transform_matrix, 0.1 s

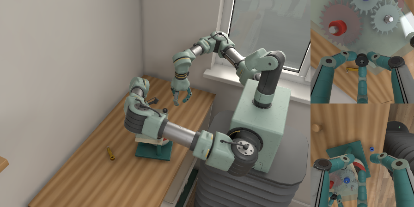R 414 -202 1085, 0 0 -100, -86 50 0, 36, tips 0 -26 146, 22 13 146, -23 13 147. L 533 1 1037, 0 0 -100, -100 3 0, 25, tips 0 19 147, 18 -11 147, -18 -10 147. Base. Camera 34 899 2039, 33 -69 -64, -90 -43 0
right matrix: -0.504 -0.864 -0.001 0.414 -0.864 0.504 0.002 -0.202 -0.001 0.002 -1.000 1.085; gripper: 0.036; thumb: 0.000 -0.026 0.146; index: 0.022 0.013 0.146; middle: -0.023 0.013 0.147
left matrix: -0.034 -0.999 -0.002 0.533 -0.999 0.034 -0.002 0.001 0.002 0.001 -1.000 1.037; gripper: 0.025; thumb: 0.000 0.019 0.147; index: 0.018 -0.011 0.147; middle: -0.018 -0.010 0.147
base: 0.000 0.000 0.000

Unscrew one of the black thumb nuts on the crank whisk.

right matrix: -0.504 -0.864 -0.001 0.414 -0.864 0.504 0.000 -0.202 0.000 0.001 -1.000 1.085; thumb: 0.000 -0.025 0.146
left matrix: -0.234 -0.972 -0.003 0.533 -0.972 0.234 -0.001 0.001 0.001 0.003 -1.000 1.037; gripper: 0.009; thumb: 0.000 0.015 0.145; index: 0.014 -0.008 0.145; middle: -0.014 -0.008 0.145
